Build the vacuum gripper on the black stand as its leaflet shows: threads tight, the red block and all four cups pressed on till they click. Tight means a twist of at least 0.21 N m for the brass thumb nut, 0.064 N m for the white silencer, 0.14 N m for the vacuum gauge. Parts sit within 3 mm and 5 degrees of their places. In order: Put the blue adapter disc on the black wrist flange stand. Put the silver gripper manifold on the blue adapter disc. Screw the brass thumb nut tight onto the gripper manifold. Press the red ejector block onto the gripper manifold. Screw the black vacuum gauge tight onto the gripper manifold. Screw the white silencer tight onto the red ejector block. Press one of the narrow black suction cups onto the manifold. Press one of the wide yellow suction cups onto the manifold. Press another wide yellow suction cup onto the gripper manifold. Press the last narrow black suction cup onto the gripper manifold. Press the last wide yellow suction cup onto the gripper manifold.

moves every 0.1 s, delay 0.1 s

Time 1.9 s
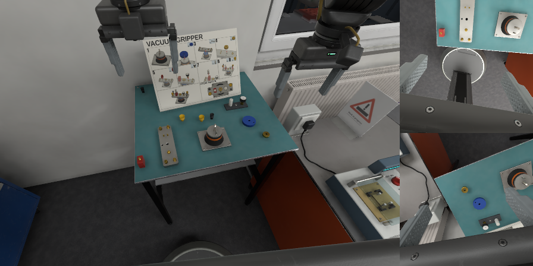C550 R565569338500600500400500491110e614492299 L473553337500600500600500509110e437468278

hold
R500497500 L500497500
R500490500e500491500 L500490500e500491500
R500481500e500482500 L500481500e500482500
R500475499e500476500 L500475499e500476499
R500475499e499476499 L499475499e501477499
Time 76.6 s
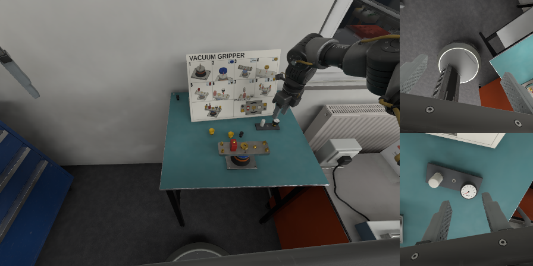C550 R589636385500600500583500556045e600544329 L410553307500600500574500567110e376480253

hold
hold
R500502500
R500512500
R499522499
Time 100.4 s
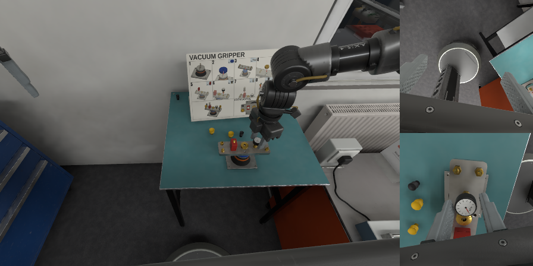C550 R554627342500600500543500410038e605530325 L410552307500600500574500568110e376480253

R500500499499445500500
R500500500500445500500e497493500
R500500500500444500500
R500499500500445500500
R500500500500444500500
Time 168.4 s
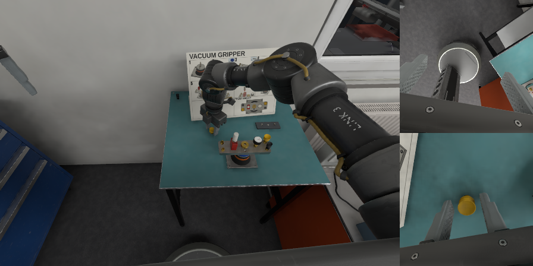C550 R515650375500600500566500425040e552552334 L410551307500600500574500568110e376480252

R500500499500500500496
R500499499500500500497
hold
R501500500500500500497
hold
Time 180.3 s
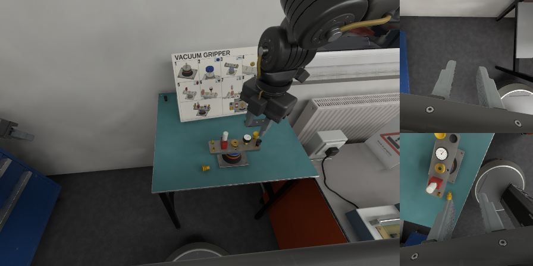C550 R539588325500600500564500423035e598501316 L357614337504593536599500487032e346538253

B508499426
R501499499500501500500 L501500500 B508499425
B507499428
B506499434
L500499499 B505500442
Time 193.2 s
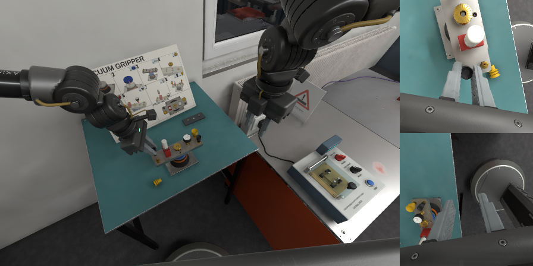C550 R539588325500600500564500423035e598501316 L462627332536593505507502400016e385536307

hold
hold
L500500500
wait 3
L500500500500500500514
hold
hold
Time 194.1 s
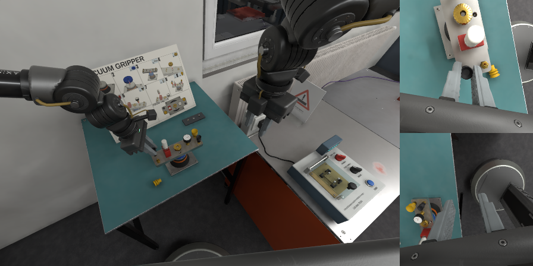C550 R539588325500600500564500423035e598501316 L462627332536593505507502400016e385536307

hold
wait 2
L498495499
L494483497
L488475494502503500500
L482479488507510499500
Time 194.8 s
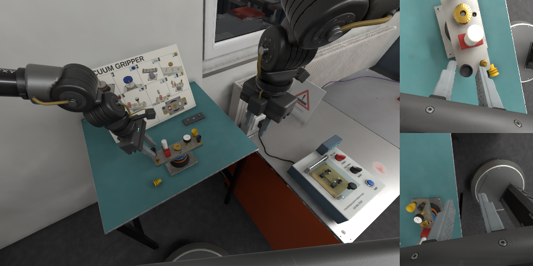C551 R539588325500600500564500423035e598501316 L461624331536593505507502400030e384534306

L480490483513520499500
L481499483519528499500
L485503486523533500500e472508476
L488506487524535500500e474512476
L490507486526536502500e473515475
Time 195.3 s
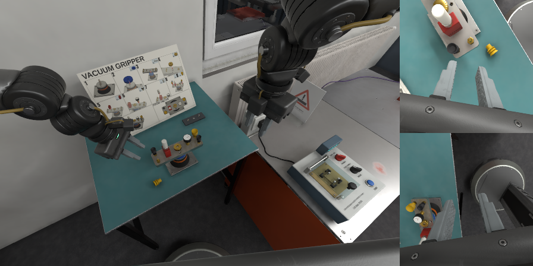C550 R539588325500600500564500423035e598501316 L452619324541590515466530411030e368534293

L490508485527535503500e476519475
L492509485527533504500
L495510485527533504500
L498510485528533506500
L500511485530532507500
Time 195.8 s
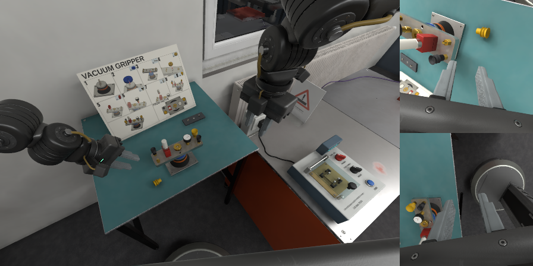C550 R539588325500600500564500423035e598501316 L448623318549583527428556459030e359542283

L503512486530531508500
L504513486530530509500
L506513487531530510500e489529477
L506514489531528511500
L507515491532528512500
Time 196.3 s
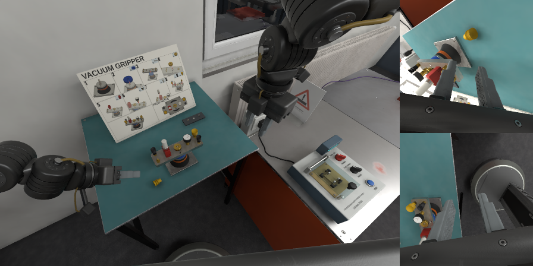C550 R539588325500600500564500423035e598501316 L450630310556572541418543538030e351560269

L509515493532527512500
L510517496530523512500
L511518500521516508500
L511516503512509505500
L507509503
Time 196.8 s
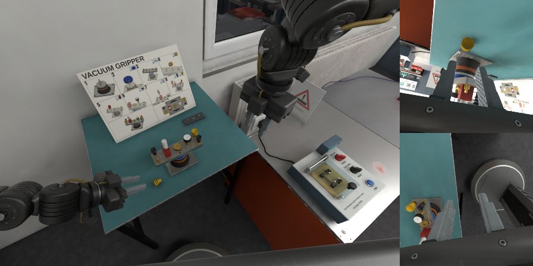C550 R539588325500600500564500423035e598501316 L455638308561562549435502576030e352575263

hold
hold
hold
hold
L503507502500500499510
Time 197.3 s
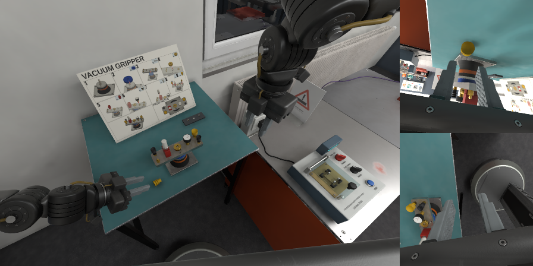C550 R539588325500600500564500423035e598501316 L456640309561562550437500577030e353576264

L506513504500501500500
L508517505500502500500e508510511
L508516506e509509512
L509515507
L511513508
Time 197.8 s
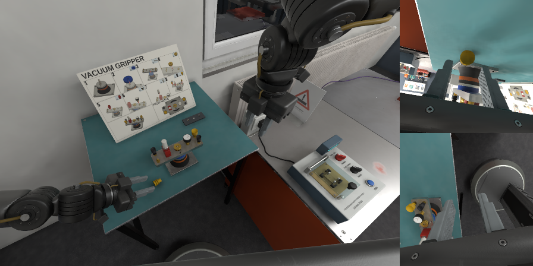C550 R539588325500600500564500423035e598501316 L459646311562561549438500579040e356581268

L511510508
L509509507
hold
hold
L500500500
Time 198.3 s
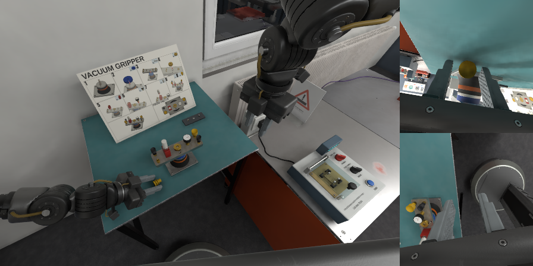C550 R539588325500600500564500423035e598501316 L463651314562561549438500578040e360584272

hold
hold
L501499500500501500497
L500499500500501500496
L500500500
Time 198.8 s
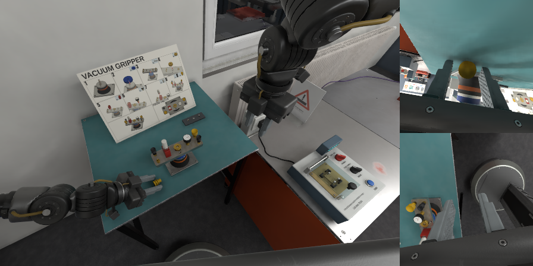C550 R539588325500600500564500423035e598501316 L463651314562561549439500579040e360584272

hold
hold
L500499500500499500497
hold
L500500499500500500497
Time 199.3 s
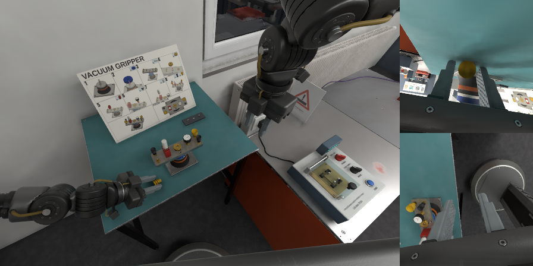C550 R539588325500600500564500423035e598501316 L463651314562561549438500578033e360584272

hold
L500500500500500500497
hold
L500500500500500500497
hold
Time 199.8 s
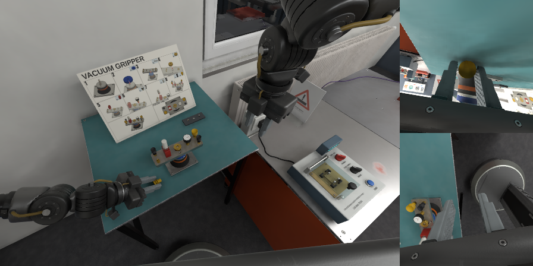C550 R539588325500600500564500423035e598501316 L463651314562561549438500579024e360584272

L500500500500500500497
hold
hold
L500493500500500500497
L500481500
L501470499494499500500
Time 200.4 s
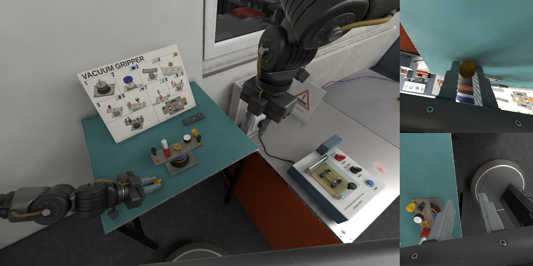C550 R539588325500600500564500423035e598501316 L463650314562561549438500579020e360584272

L501466497484496501500e502453531
L500464497475493503497e512436547
L499466497471491505496e521425553
L497467497470490506508
L494466496469489508500
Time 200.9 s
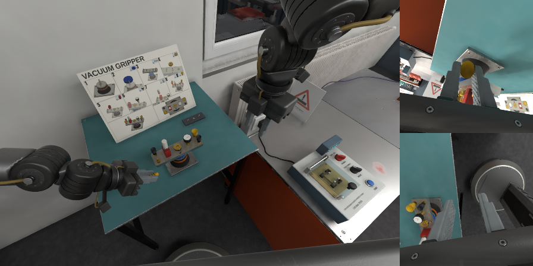C550 R539588325500600500564500423035e598501316 L463634313557574534432520571018e362561286

L489467498469488510508
L481472502469487511500
L474482506469486512500
L469498509470485512500e516477508
L468513509471485514500
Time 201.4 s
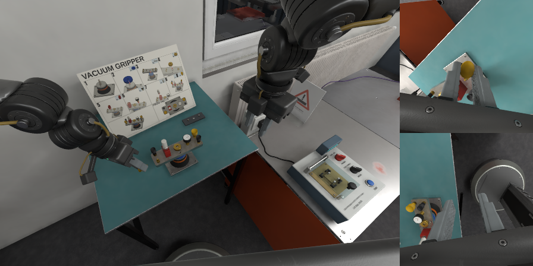C550 R539588325500600500564500423035e598501316 L454619313539592497414537534017e374530298

L472525507472486515500
L479531505473486516500
L484535503474486517500
L487536501476487518500
L491536499478489518500
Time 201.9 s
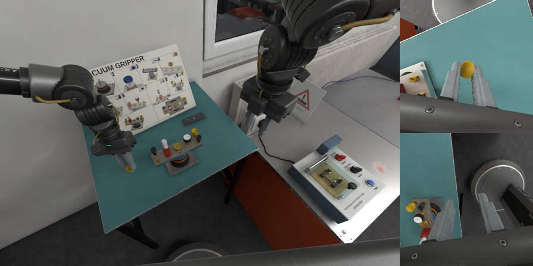C550 R539588325500600500564500423035e598501316 L443633316520590460402520496017e391537311

L494535498483491516500e539537523
L497531498491495509500
L499523499497499503500
L499512499
hold
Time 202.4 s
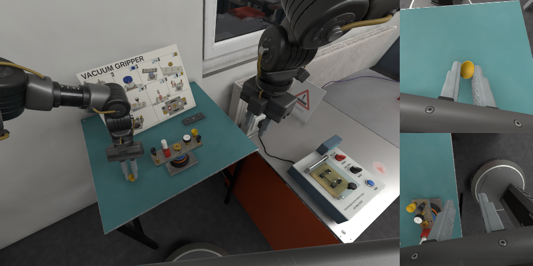C551 R539588325500600500564500423035e598501316 L440647315509582444401500484017e402549317

hold
hold
hold
L501501501499500501500
L501503501498500502500
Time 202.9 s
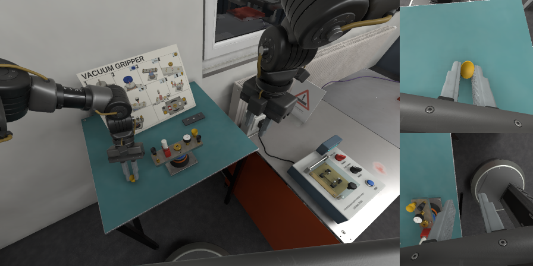C550 R539588325500600500564500423035e598501316 L440648315509582444401500484017e402550317

L501504500
L501505500
L500506500
hold
L500500500
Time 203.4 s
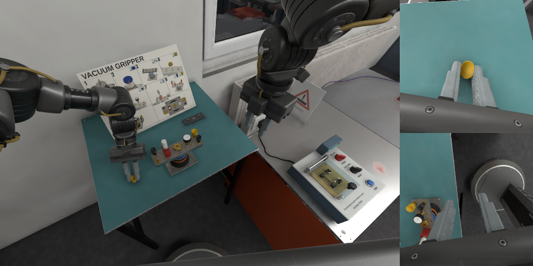C550 R539588325500600500564500423035e598501316 L441650316508581442401498484018e405551319

hold
hold
hold
hold
hold
